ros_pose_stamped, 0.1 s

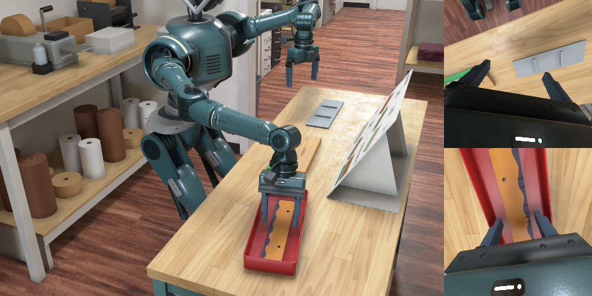R 596 -524 35, 6 -22 -97, -96 -27 0, 66. L 385 128 163, 0 0 -100, 42 91 0, 110. Base. Camera 991 -1451 760, -46 76 -46, 86 50 -3
right_pose: {position: {x: 0.5961, y: -0.5235, z: 0.0352}, orientation: {x: 0.791, y: -0.601, z: 0.090, w: 0.068}}
right_gripper: {position: 0.0662}
left_pose: {position: {x: 0.3845, y: 0.1282, z: 0.1626}, orientation: {x: 0.217, y: 0.976, z: -0.001, w: 0.002}}
left_gripper: {position: 0.1100}
base: {forward: 0.0000, left: 0.0000, turn_left: 0.000}

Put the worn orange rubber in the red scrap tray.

right_pose: {position: {x: 0.5951, y: -0.5236, z: 0.0563}, orientation: {x: 0.791, y: -0.601, z: 0.090, w: 0.069}}
left_pose: {position: {x: 0.3846, y: 0.1281, z: 0.1624}, orientation: {x: 0.217, y: 0.976, z: -0.001, w: 0.002}}
base: {forward: -0.0001, left: 0.0000, turn_left: 0.000}
